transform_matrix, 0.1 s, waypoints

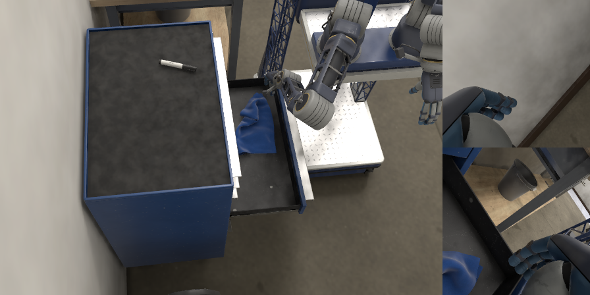R 155 -345 130, 0 0 -100, -98 -18 0, 42, tips 13 12 104, 18 67 105, 3 67 105, -11 67 102. L 617 -73 663, 0 0 -100, -100 0 0, 81, tips 13 10 103, 18 -89 104, 3 -89 105, -11 -90 102. Camera 1254 -731 1745, -46 8 -88, 12 99 3
right matrix: 0.179 -0.984 -0.002 0.155 -0.984 -0.179 -0.002 -0.345 0.002 0.002 -1.000 0.130; gripper: 0.042; thumb: 0.013 0.012 0.104; index: 0.018 0.067 0.105; middle: 0.003 0.067 0.105; ring: -0.011 0.067 0.102
left matrix: 0.000 -1.000 -0.002 0.617 -1.000 0.000 0.001 -0.073 -0.001 0.002 -1.000 0.663; gripper: 0.081; thumb: 0.013 0.010 0.103; index: 0.018 -0.089 0.104; middle: 0.003 -0.089 0.105; ring: -0.011 -0.090 0.102

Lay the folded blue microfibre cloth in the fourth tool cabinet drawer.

right matrix: 0.177 -0.984 -0.003 0.155 -0.984 -0.177 -0.003 -0.346 0.002 0.003 -1.000 0.129; gripper: 0.043; thumb: 0.012 0.012 0.104; middle: 0.003 0.067 0.106; ring: -0.010 0.068 0.102
left matrix: 0.000 -1.000 -0.001 0.617 -1.000 0.000 0.000 -0.073 0.000 0.001 -1.000 0.663
